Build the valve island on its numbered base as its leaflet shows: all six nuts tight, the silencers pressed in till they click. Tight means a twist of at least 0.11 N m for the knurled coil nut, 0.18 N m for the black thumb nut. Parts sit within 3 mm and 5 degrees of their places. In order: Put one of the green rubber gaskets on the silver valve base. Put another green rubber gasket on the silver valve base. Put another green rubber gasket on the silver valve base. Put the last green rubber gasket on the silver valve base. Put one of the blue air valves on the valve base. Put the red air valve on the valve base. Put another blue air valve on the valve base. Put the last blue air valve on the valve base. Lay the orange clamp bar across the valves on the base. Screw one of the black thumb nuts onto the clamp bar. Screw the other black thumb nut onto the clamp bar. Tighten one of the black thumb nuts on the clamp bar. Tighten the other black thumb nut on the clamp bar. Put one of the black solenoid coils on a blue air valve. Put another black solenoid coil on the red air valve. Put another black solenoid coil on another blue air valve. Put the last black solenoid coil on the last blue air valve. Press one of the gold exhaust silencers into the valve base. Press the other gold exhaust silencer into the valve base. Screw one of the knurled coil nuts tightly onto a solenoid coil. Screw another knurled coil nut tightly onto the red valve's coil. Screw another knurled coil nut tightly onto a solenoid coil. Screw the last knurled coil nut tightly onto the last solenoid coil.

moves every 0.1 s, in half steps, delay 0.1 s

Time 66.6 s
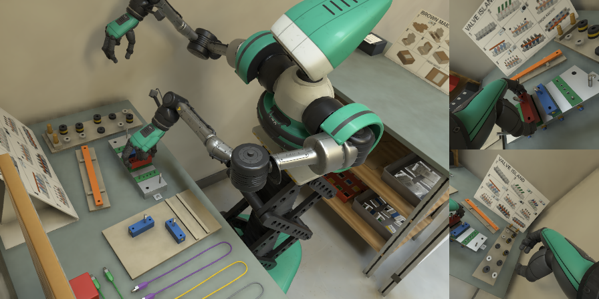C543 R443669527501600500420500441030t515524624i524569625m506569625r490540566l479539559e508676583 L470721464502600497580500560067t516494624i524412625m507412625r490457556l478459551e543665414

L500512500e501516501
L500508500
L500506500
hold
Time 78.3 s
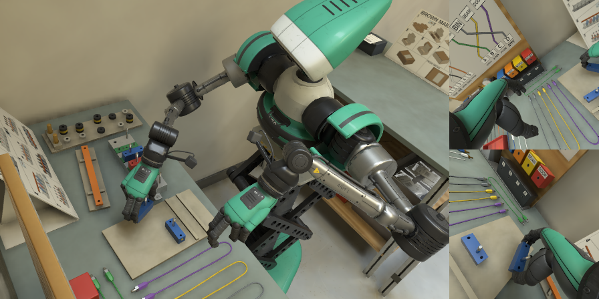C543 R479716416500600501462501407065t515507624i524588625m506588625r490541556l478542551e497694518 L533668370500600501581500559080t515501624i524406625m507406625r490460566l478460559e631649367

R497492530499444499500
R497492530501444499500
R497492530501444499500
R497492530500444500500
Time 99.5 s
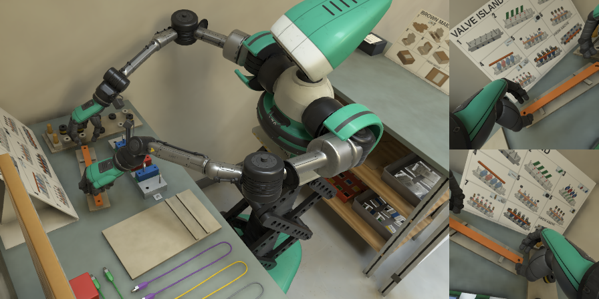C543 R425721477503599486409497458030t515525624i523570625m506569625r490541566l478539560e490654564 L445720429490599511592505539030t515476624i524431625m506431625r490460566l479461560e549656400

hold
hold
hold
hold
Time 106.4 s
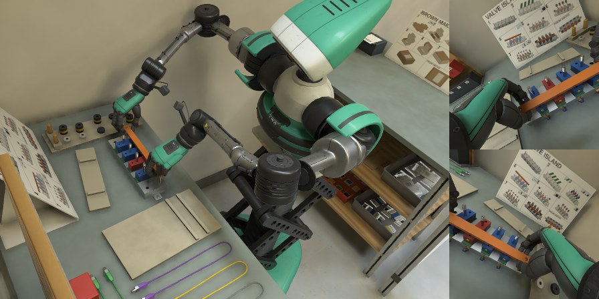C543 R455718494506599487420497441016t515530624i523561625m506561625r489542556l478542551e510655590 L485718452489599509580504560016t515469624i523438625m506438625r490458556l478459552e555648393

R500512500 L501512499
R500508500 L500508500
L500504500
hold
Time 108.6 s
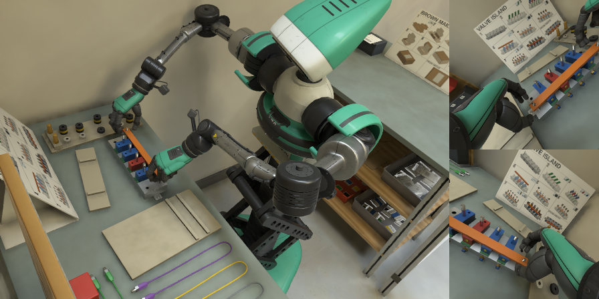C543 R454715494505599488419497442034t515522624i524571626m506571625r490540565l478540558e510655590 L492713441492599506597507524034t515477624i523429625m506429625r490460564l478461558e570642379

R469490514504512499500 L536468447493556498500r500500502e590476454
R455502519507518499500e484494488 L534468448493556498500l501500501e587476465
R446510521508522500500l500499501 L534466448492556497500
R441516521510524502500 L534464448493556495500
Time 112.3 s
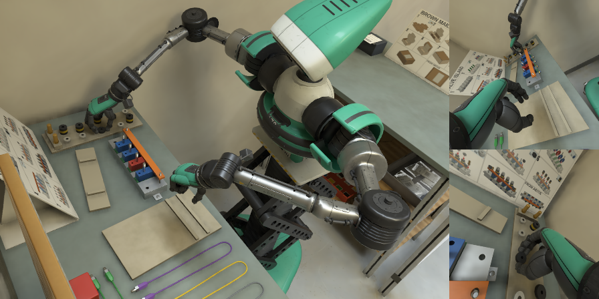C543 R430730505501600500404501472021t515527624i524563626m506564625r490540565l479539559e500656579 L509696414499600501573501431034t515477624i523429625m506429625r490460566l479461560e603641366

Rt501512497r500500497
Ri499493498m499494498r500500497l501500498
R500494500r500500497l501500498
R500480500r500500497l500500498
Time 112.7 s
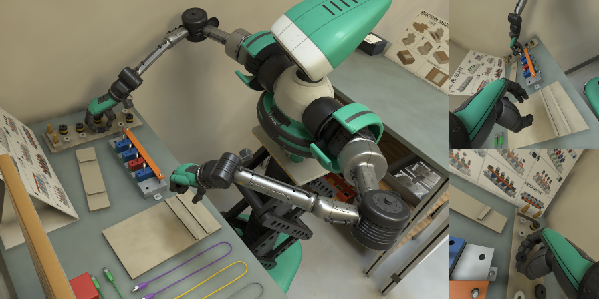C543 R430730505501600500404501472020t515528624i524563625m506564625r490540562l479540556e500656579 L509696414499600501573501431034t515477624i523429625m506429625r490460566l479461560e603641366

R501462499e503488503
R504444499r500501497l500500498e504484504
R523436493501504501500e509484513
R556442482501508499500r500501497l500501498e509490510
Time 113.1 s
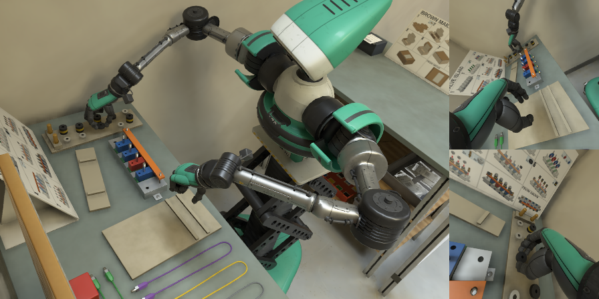C543 R430722505501600500404501472020t515528624i524562625m506564625r490541559l479540554e501653581 L509696414499600501573501431034t515477624i523429625m506429625r490460566l479461560e603641366

R587450471501514499500
R604456463500516500500
R595474468500516500500r500501499l500501499
R566490478501512499500
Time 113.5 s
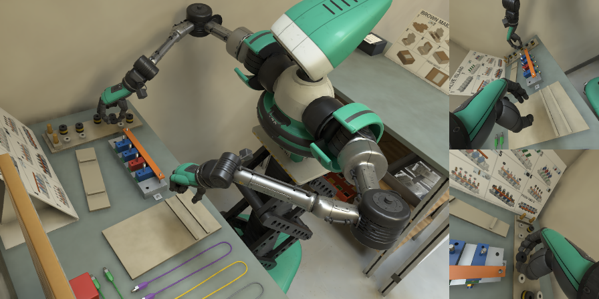C543 R450712498500600500402500482020t515528624i524562625m506563625r490542557l478541552e502653583 L509696414499600501573501431034t515477624i523429625m506429625r490460566l479461560e603641366

R535502488
hold
hold
hold
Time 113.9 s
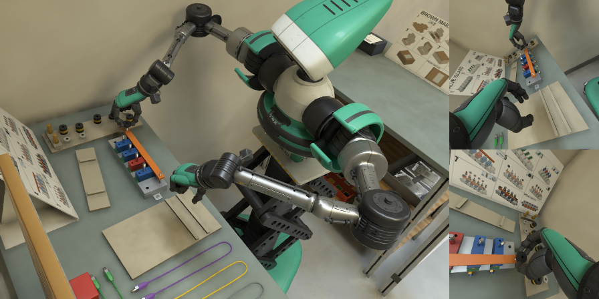C543 R454712496501600501401501485020t515528624i524562625m506563625r490542557l478541551e502653582 L509696414499600501573501431034t515477624i523429625m506429625r490460566l479461560e603641366

hold
hold
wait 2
R500500500497500500500
R501502499
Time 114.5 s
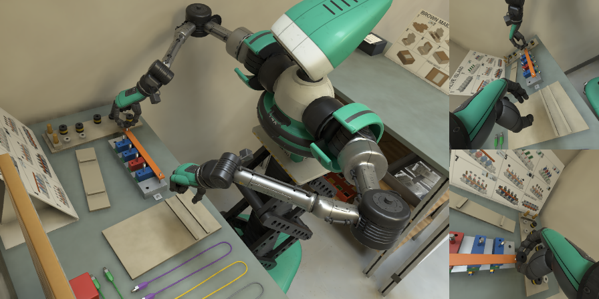C543 R454712496501600501401501485020t515528624i524562625m506563625r490542557l478541551e502653582 L509696414499600501573501431034t515477624i523429625m506429625r490460566l479461560e603641366

R501508499499500501500
R500514497
R500516497
R500512500
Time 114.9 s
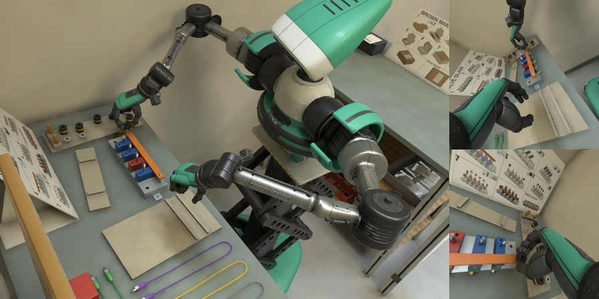C543 R454715496501600500401501485020t514528624i524562625m506563625r490542557l478541551e502653582 L509696414499600501573501431034t515477624i523429625m506429625r490460566l479461560e603641366

hold
R500502500
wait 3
Rt501506499i500497499m500497499
R500498500t500501500i500500501m500499500
Rt500499500i500501500m500501500
Rt500499500i500502500m500502500
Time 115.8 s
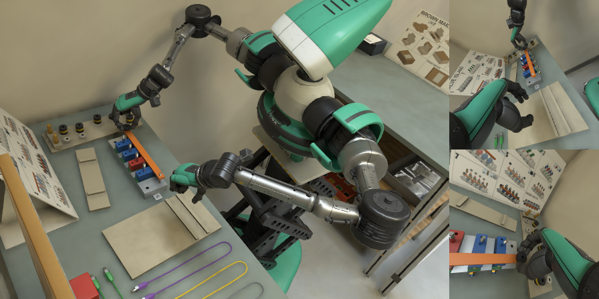C543 R454715496501600500401501485023t514526624i524564626m506565626r490542557l478541551e502653582 L509696414499600501573501431034t515477624i523429625m506429625r490460566l479461560e603641366

R501502501t500498500i500502500m500502500
R500504506t500497500i500503500m500503500
R497504527501500499500i500503500m500503500
R492502539t501499500i500504500m500503500r500498503l500499501
R488500511r500497503
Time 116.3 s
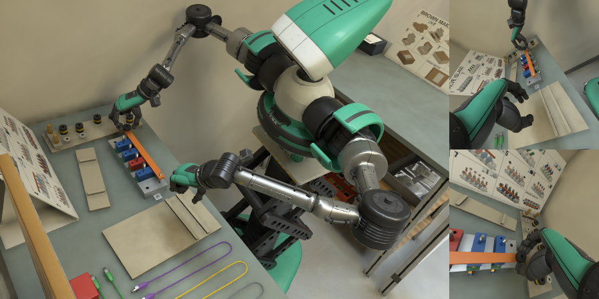C543 R453716499501600501401501485029t514524624i524567626m506568626r490542557l478541551e504654584 L509696414499600501573501431034t515477624i523429625m506429625r490460566l479461560e603641366

R489498467r500499506l501498505
R505498439r500500504l500500504e459488451
R523498442m501500500l501499503
R528498475t503504500r500500502l500500502
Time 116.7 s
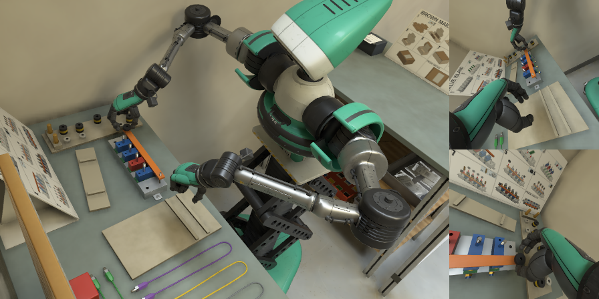C543 R454716492501600501401501485031t514523625i524569626m506569626r490540563l478540556e498652578 L509696414499600501573501431034t515477624i523429625m506429625r490460566l479461560e603641366

R523498517t501501500r500500502
R510500550r500500502l500500502
R499500562r500500502
R486502553m499494498
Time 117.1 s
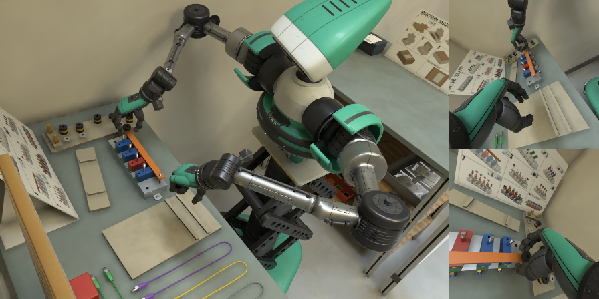C543 R456716498501600500401501485034t515524625i525574627m507572626r490540565l478539558e503653584 L509696414499600501573501431034t515477624i523429625m506429625r490460566l479461560e603641366

R477502531i498495499l501500501
R475500490m500499500
R483500454
R504500435m500501500
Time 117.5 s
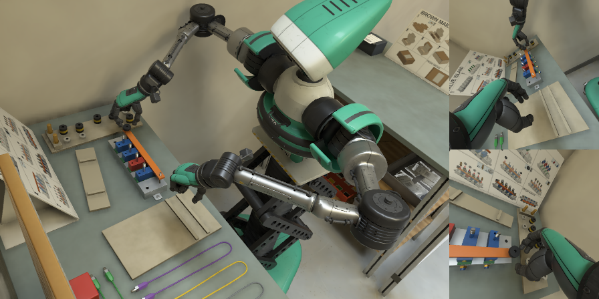C543 R452716498501600501401501485030t514524625i523569626m507569625r490540566l479539559e502653582 L509696415499600501573501431034t515477624i523429625m506429625r490460566l479461560e603641366

R523498442
R528498477t503504500
R523500517
R510500550
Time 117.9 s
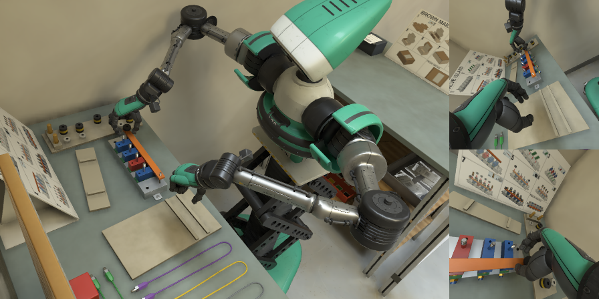C543 R456716492501600501401501485030t515525625i523569626m507570625r490540566l479539559e499653579 L509696414499600501573501431034t515477624i523429625m506429625r490460566l479461560e603641366

R498500561
R486502553m499495499
R478502533t500499500m499496500
R476500492m500499500
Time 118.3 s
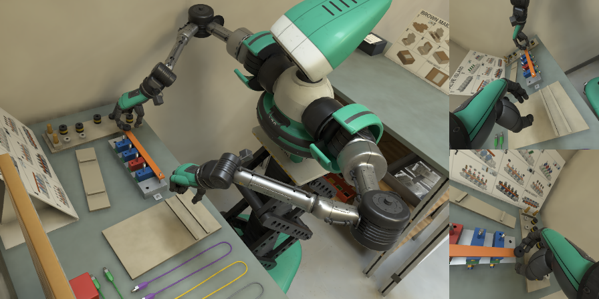C543 R454716501501600500401501485030t515525625i523570626m506569625r490540566l479539559e505654586 L509696414499600501573501431034t515477624i523429625m506429625r490460566l479461560e603641366

R483498454e463488458
R504500435l500500501e456484448
R523498442e467492457
R528498477t503504499e489498485
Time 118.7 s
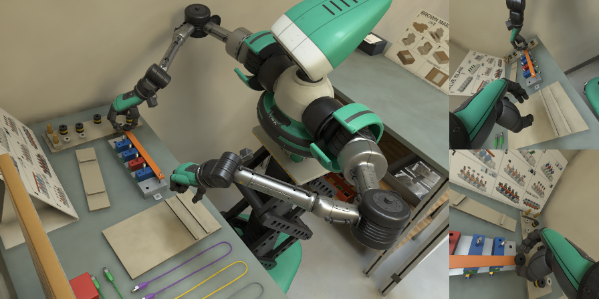C543 R453716493501600501401501485032t514522625i523569626m506569625r490540566l479539559e498652578 L509696414499600501573501431034t515477624i523429625m506429625r490460566l479461560e603641366

R523498517
R510500550t500501500
R499500562
R486502553
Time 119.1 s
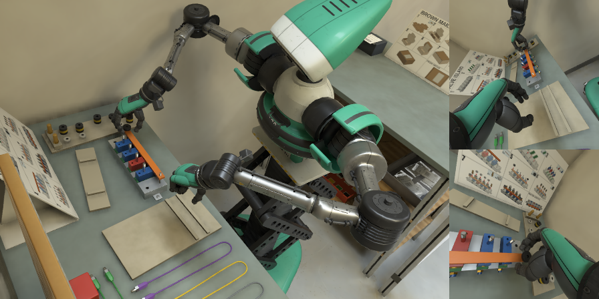C543 R456716497501600500401501485033t515525624i524573626m507572626r490540566l479539560e503653584 L509696414499600501573501431034t515477624i523429625m506429625r490460566l479461560e603641366

R477502531m499496499
R477502489i500495499m500499500
R483500454i500499500
R503500438m500501500
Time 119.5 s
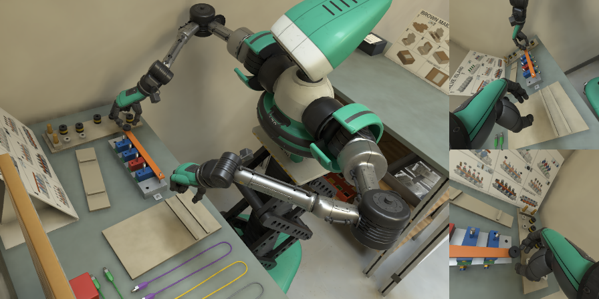C543 R452716498501600501401502485030t514524625i524568625m506569625r490540566l479539560e502653582 L509696415499600501573501431034t515477624i523429625m506429625r490460566l479461560e603641366

R522498443i500501500
R528498477
R525498516
R511500549
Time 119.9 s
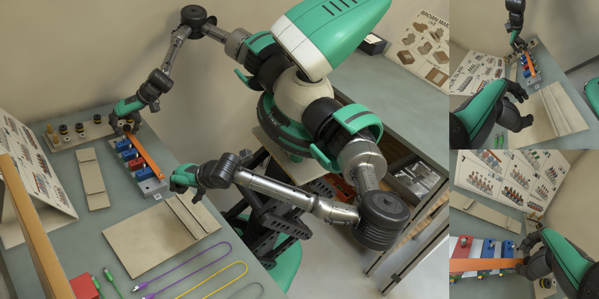C543 R456716491501600501401501485030t515524625i524569625m506569625r490540566l479539560e499653579 L509696414499600501573501431034t515477624i523429625m506429625r490460566l479461560e603641366

R498500561
R484502554m499494499
R476502533
R477500489i499495499m500499500
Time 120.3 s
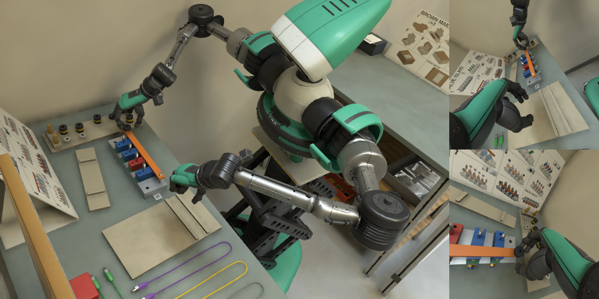C543 R454716502501600500401501485030t515525625i524570626m506569625r490540566l479539560e505654586 L509696414499600501573501431034t515477624i523429625m506429625r490460566l479461560e603641366

R483498454i500499500
R505500437e459490451
R522500443e467486457
R528498477
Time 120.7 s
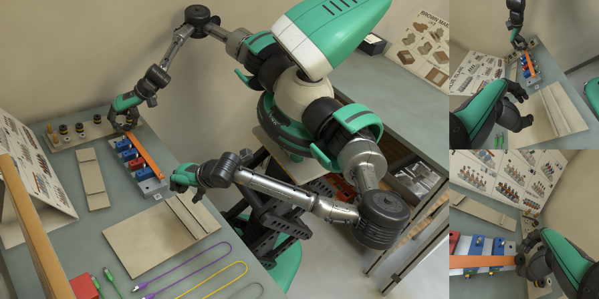C543 R453716493502600501401502485032t513522625i524569625m506569625r490540566l479539560e498652578 L509696414499600501573501431034t515477624i523429625m506429625r490460566l479461560e603641366

R524500518
R511498549
R498500561
R486502553
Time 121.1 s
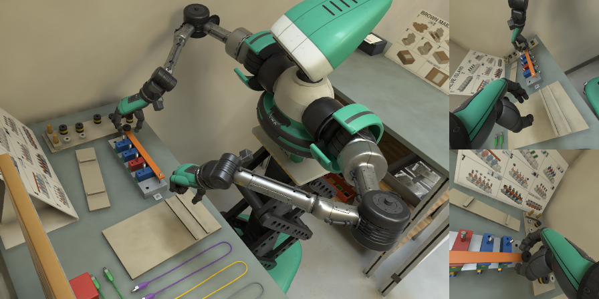C543 R456716497501600500401501485033t515524625i525573626m506572626r490540566l479539560e503653583 L509696414499600501573501431034t515477624i523429625m506429625r490460566l479461560e603641366

R477502531m500496499
R475500490i499495499m500499500
R483500454
R505500437i499500500m500501500 L499500499
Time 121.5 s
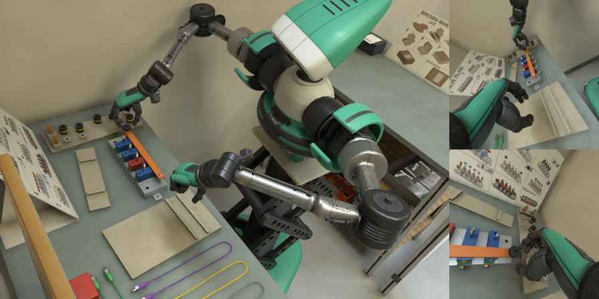C543 R452716499501600500401501485029t515525625i524569625m506569625r490540566l479539560e502653582 L509696415499600501573501431034t515477624i523429625m506429625r490460566l479461560e603641366

R523498442i500501500
R528498477
R523500517
R510500550
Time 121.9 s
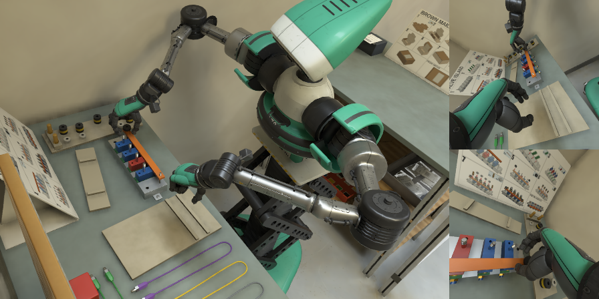C543 R456716491501600501401501485030t515524625i524569625m506569625r490540566l479539560e499653579 L509696414499600501573501431034t515477624i523429625m506429625r490460566l479461560e603641366

R498500561
R486502553m499494499
R477502531i499495500
R475500490m500499500
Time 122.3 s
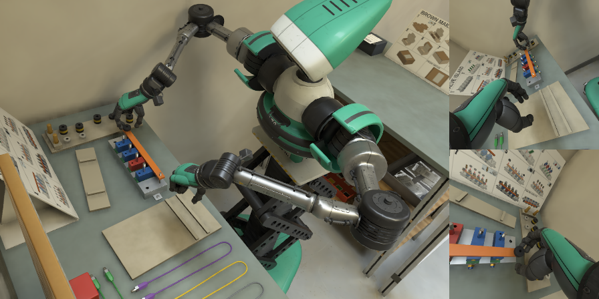C543 R455716501501600500401501485031t515525625i524572626m506569625r490540566l479539560e505654586 L509696414499600501573501431034t515477624i523429625m506429625r490460566l479461560e603641366

R481498455
R505500437e457486450
R523500442
R528498475i500501500
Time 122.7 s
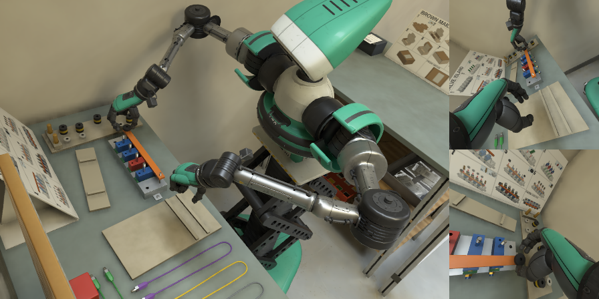C543 R454716491501600501401501485030t514523625i524569626m506569625r490540566l479539560e498652578 L509696414499600501573501431034t515477624i523429625m506429625r490460566l479461560e603641366

R523500517
R511498552
R498498564
R486502553
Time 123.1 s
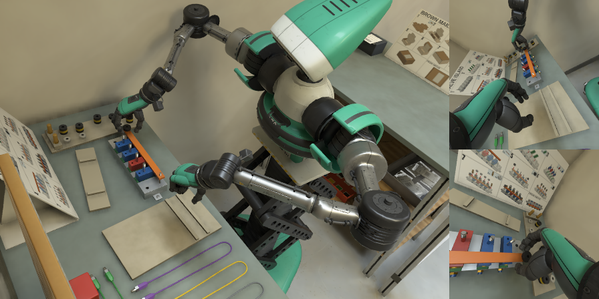C543 R456716496501600500401501485033t515524625i524571626m507574627r490540566l479539560e503653584 L509696414499600501573501431034t515477624i523429625m506429625r490460566l479461560e603641366

R478502536i499495499
R482500516i499495499
hold
Ri499500500
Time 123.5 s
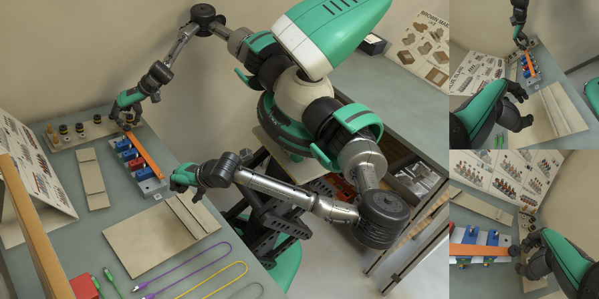C543 R453716503501600500401501485029t515525625i524569625m506569626r490540566l479539560e506654586 L509696414499600501573501431034t515477624i523429625m506429625r490460566l479461560e603641366

Ri500501500
R499498496
R494498473
R492500449
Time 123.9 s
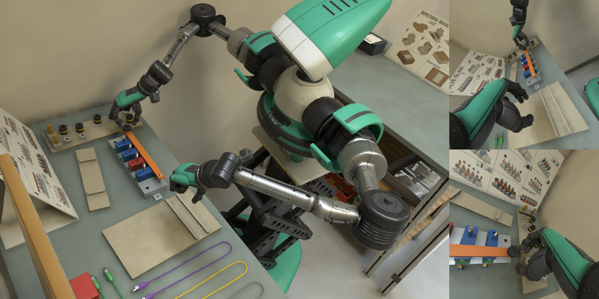C543 R453716502501600500401501485030t515525625i524569625m506569626r490540566l479539560e504654585 L509696414499600501573501431034t515477624i523429625m506429625r490460566l479461560e603641366

R505500437
R523500445
R530498476
R525500516
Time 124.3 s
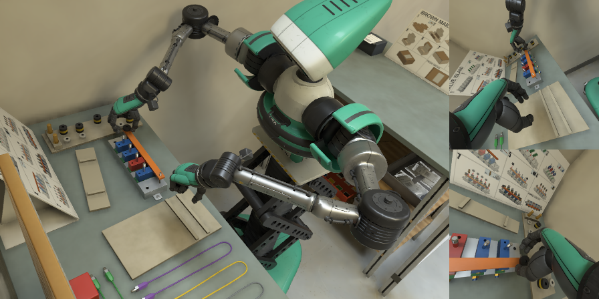C543 R455717491501600501401501485030t515524625i524570625m506569625r490540566l479539560e498653577 L509696414499600501573501431034t515477624i523429625m506429625r490460566l479461560e603641366

R510500550
R497500562
R484502554
R477502531i499495500m499496499
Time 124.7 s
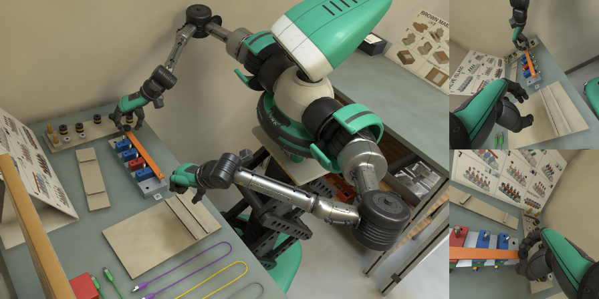C543 R455716500501600500401501485032t515524625i524573626m506570626r490540566l479539560e505654585 L509696414499600501573501431034t515477624i523429625m506429625r490460566l479461560e603641366

R477500489m500499500
R483500454i500499500e463490458
R505500437m500501500e457484450
R522498443e467488457
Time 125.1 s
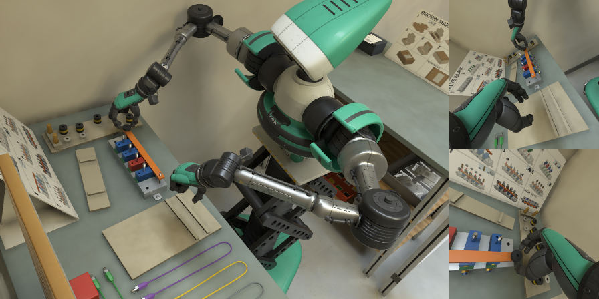C543 R452717496502600501401502485032t512522625i524569626m506569626r490540566l479539560e500653580 L509696415499600501573501431034t515477624i523429625m506429625r490460566l479461560e603641366

R528498477
R523500517
R511498549
R498500561
